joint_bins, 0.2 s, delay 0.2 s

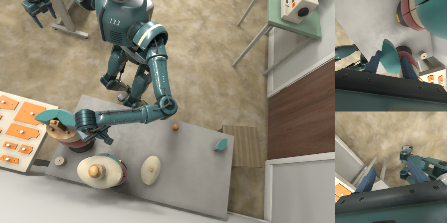R joints 116 85 -97 138 -74 101 -44, 281 -308 1047, 0 0 -100, -99 -15 0, 79. L joints 84 57 -67 90 87 -108 114, 486 344 1042, -1 0 -100, 99 -14 -1, 49. Torso joints 397. Base. Camera 489 594 1835, -35 -13 -93, -67 72 15

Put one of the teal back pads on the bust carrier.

128 128 128 128 128 128 128 184 156 99 104 81 137 127 163 87 128 128 128 128
